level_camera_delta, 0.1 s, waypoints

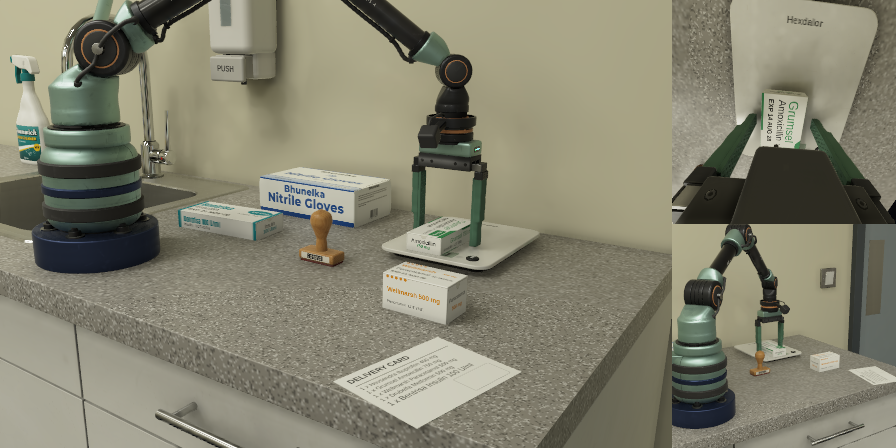R 163 275 962, 0 100 0, 82 0 -58, 80. Camera 308, 0 26 96, 100 0 0

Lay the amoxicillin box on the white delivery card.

R500500500500500500471
